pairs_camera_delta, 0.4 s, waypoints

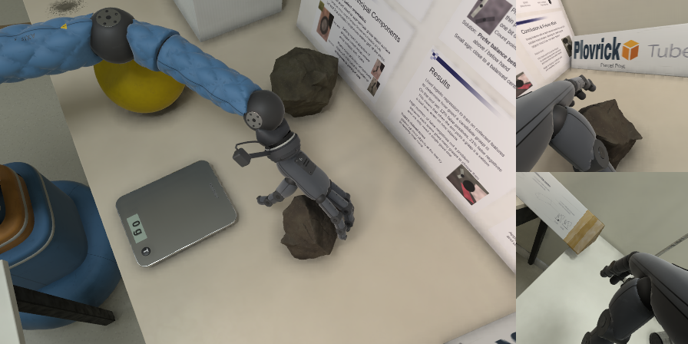R -573 300 438, 1 45 89, 48 78 -40, 96, tips 17 -13 122, 29 106 123, 6 107 125, -18 107 121. L 82 90 680, -8 79 61, -91 -31 28, 96, tips 17 36 106, 32 -130 106, 6 -131 107, -21 -131 104. Camera 720, -1 -45 -89

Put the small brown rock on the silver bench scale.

R: position x=+0 y=+0 z=+0 | L: position x=+0 y=+8 z=+6 rotation rx=+0.1 ry=+0.0 rz=-0.1 thumb thumb_x=+0 thumb_y=+0 thumb_z=+0 index index_x=+0 index_y=+0 index_z=+0 middle middle_x=+0 middle_y=+0 middle_z=+0 ring ring_x=+0 ring_y=+0 ring_z=-1
